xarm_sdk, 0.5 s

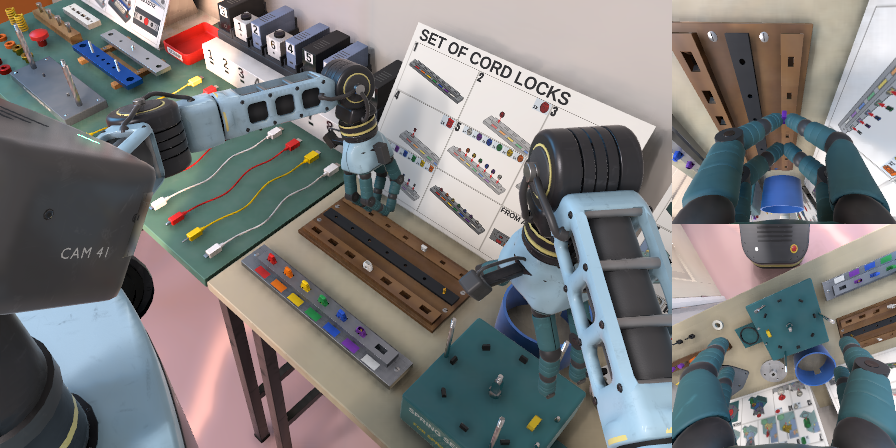R 471 56 249, 0 0 -100, 0 100 0, 112, tips 19 -66 131, 19 66 131, -19 66 131, -19 -66 131. L 503 449 58, 13 -31 -94, 93 37 0, 1, tips 18 8 131, 19 -9 131, -19 -6 131, -19 6 131. Base. Camera 158 -196 791, 26 63 -73, 92 -40 -2
right.set_servo_cartesian([471.2, 55.5, 248.8, -179.9, -0.1, 180.0])
right.set_gripper_position(850)
right.move_thumb(18.6, -65.8, 131.2)
right.move_index(18.6, 65.7, 131.2)
right.move_middle(-18.6, 65.7, 131.2)
right.move_ring(-18.6, -65.7, 131.2)
left.set_servo_cartesian([503.3, 448.7, 58.1, 179.7, 19.7, 111.9])
left.set_gripper_position(6)
left.move_thumb(18.4, 8.5, 130.6)
left.move_index(18.6, -8.5, 131.3)
left.move_middle(-18.6, -6.1, 130.6)
left.move_ring(-18.6, 5.9, 130.6)
base.move(0.0, 0.0, 0.0)

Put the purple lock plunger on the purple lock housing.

right.set_servo_cartesian([471.3, 55.6, 248.7, -179.9, -0.1, 180.0])
left.set_servo_cartesian([451.9, 359.1, 69.8, 180.0, 19.8, 111.9])
left.set_gripper_position(0)
left.move_thumb(18.4, 3.9, 128.6)
left.move_index(18.6, -0.8, 128.2)
left.move_middle(-18.6, 0.5, 127.4)
left.move_ring(-18.6, -0.7, 127.4)
base.move(-0.1, 0.0, 0.0)
